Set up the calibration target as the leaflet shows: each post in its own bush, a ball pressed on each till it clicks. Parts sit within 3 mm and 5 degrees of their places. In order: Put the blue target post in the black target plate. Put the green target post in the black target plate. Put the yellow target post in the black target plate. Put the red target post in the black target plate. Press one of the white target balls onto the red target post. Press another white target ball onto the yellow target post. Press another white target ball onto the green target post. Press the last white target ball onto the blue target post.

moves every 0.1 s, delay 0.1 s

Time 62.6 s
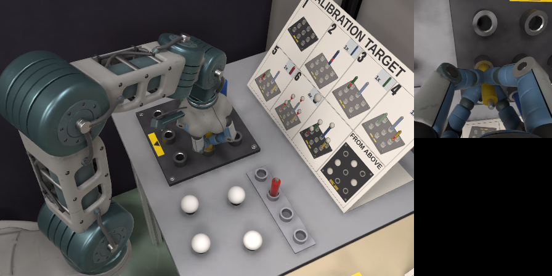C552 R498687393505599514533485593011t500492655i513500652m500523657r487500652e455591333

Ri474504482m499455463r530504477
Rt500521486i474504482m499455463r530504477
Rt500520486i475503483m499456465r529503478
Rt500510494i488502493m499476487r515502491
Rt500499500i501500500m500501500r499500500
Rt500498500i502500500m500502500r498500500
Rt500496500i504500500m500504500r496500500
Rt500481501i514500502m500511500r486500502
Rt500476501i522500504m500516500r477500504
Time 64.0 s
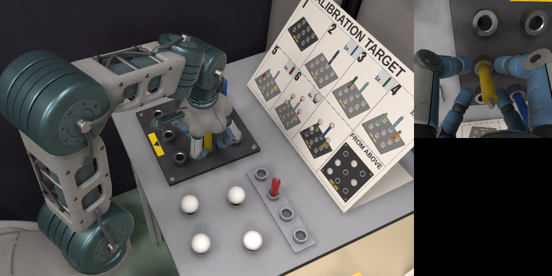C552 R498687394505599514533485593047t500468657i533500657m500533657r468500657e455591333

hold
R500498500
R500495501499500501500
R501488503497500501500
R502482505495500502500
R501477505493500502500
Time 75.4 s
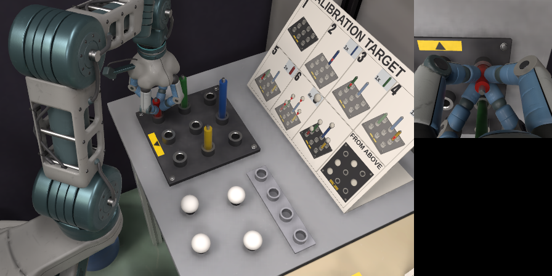C552 R469689420497600497534504594011t500483653i516500653m500513652r486500653e450593360

R500504500
R500504500t500519489i467499474m501471478r530499477
R500504500
R500504500
R500507501
R500500500
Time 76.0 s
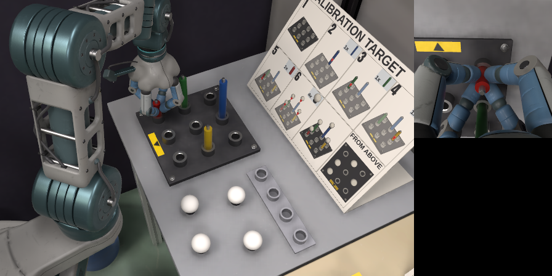C552 R469690420497600497534503594011t500483653i516500653m500513652r486500653e450593361

Rt500519488i468500477
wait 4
Rt500517490i472500481m500474482r527500481
Rt500507496i487500493m500489493r512500493
Rt500499500i501500500m500501500r499500500
Rt500497500i503500500m500503500r497500500
Rt500496500i504500500m500504500r496500500
Rt500487502i513500502m500515503r485500502
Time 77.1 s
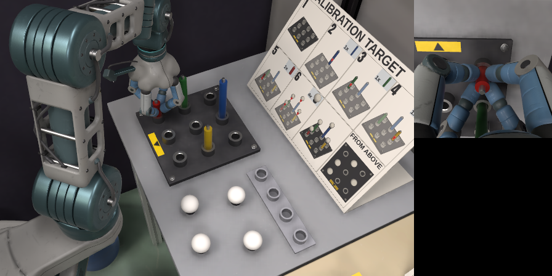C552 R469690420497600497534504594017t500480653i519500654m500516652r484500653e450593361

Rt500486503i515500503m500517504r483500503
Rt500490503i512500503m500514504r486500503
Rt500495502i507500502m500508502
Rm500504501
Rm500503501r498500501
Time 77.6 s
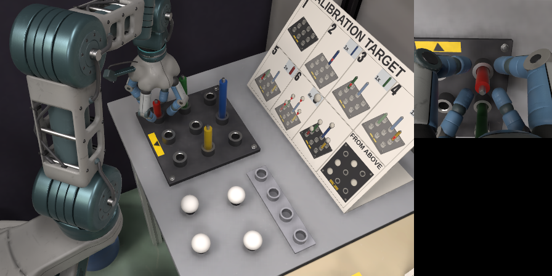C552 R469690420497600497534504594049t500465657i534500657m500534657r466500656e450593361

R500497500
R499493500t500499500
R499485499501500500500
R499478499501500499500
R500475499501500499500
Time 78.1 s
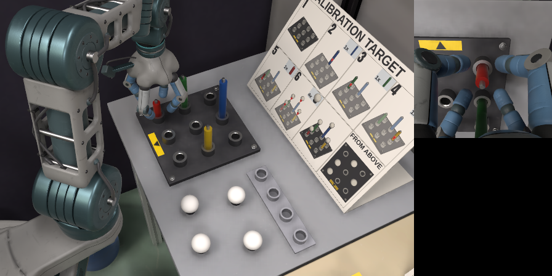C552 R468685420498600498534502594052t500464657i535500657m500535658r465500657e449593358

R500475501501500499500
R501478501501500499500
R501483500501500499500
R501490500
R500496500
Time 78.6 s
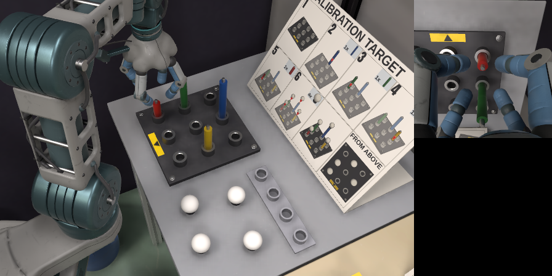C552 R469675420500600500534500594052t500464657i535500657m500535658r465500657e447592354

hold
R500500500
hold
Rt500499500i502500500m500501500r498500500
R500498498
R500495495r499500500
R501492491
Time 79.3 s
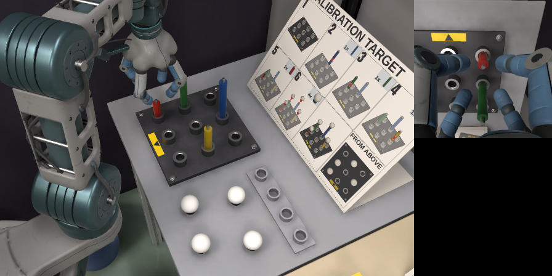C552 R469674420500600500534500594053t500464657i536500657m500536658r464500657e447591353

R503492487
R504494482
R506498478
R508501474
R509503471
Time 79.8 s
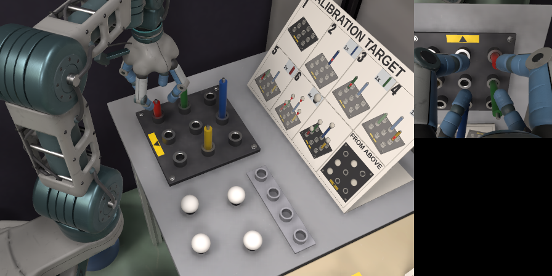C552 R471671411500600500534500594054t500463657i537500657m500536658r464500657e446591343

R510504468
R511505466
R512505464
R513505463
R513505461e497501472
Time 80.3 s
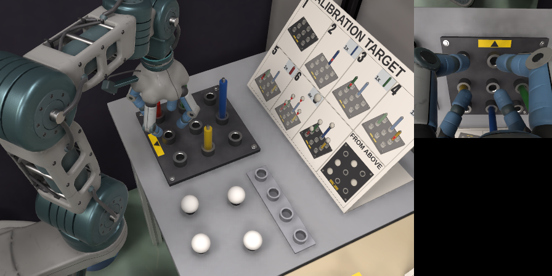C552 R477674393500600501534500594054t500463657i537500657m500536658r464500657e444591330

R513505460e497502472
R514505460
R514505461
R513505462
R512507464
